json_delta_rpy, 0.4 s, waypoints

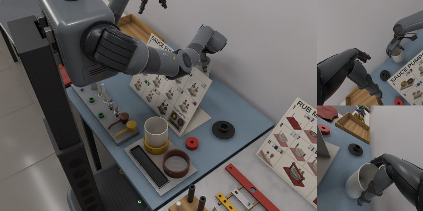R 624 79 978, 0 0 -100, 22 98 0, 96, tips 17 -15 121, 29 107 123, 6 98 125, -17 96 121. L 440 236 1252, 0 0 -100, -100 0 0, 96, tips 17 13 122, 29 -106 123, 6 -107 125, -18 -107 121. Base. Camera -138 -875 1967, 32 59 -74, 88 -48 0

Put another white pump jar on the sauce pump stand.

{"right": {"position": {"x": 0.5, "y": 0.7, "z": 3.0}, "grip": 0.53, "thumb": {"thumb_x": 0.7, "thumb_y": 37.7, "thumb_z": 4.5}, "index": {"index_x": -1.1, "index_y": -21.3, "index_z": 5.0}, "middle": {"middle_x": 0.0, "middle_y": -9.7, "middle_z": -0.2}, "ring": {"ring_x": 0.0, "ring_y": 1.5, "ring_z": 0.0}}, "left": {"position": {"x": -0.1, "y": -0.2, "z": 0.1}}, "base": {"forward": -0.1, "left": 0.0, "turn_left": 0.0}}
